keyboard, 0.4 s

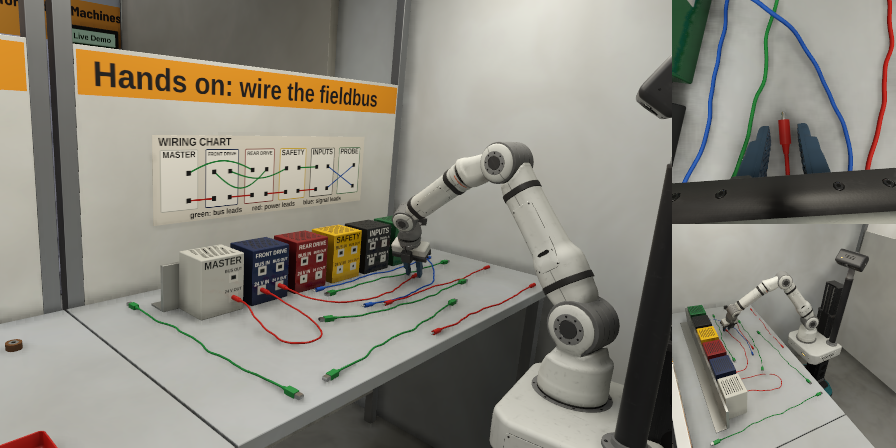R 279 489 1588, 24 88 41, 86 0 -51, 28. Base. Camera 510, 1 21 98, 100 -6 0

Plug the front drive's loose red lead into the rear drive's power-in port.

> a1 f7
